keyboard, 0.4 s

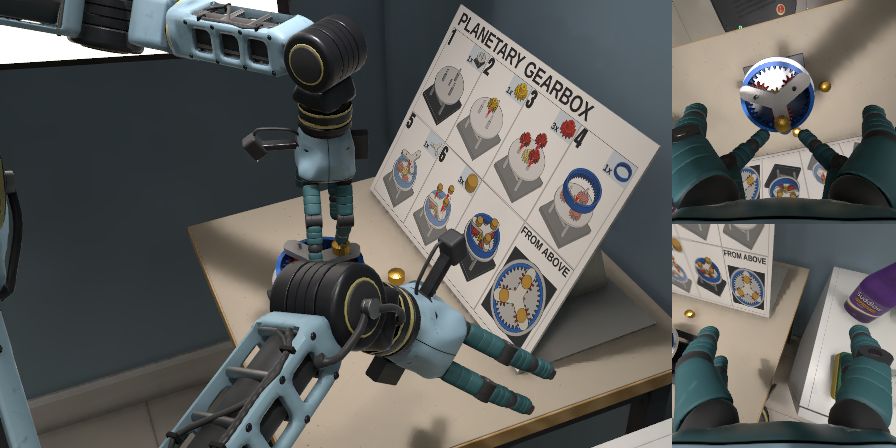R 89 600 607, 57 68 46, 63 0 -77, 112, tips 19 -74 127, 19 75 127, -19 74 127, -19 -74 127. L -58 630 853, -9 100 0, -13 -1 99, 112, tips 19 85 121, 19 -83 121, -19 -25 131, -19 25 131. Base. Camera 763, -4 59 80, 100 7 0

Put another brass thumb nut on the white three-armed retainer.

L> d26 r9 w11 i3 q36 l2 x34 thumb 0 -20 3 index 0 15 1
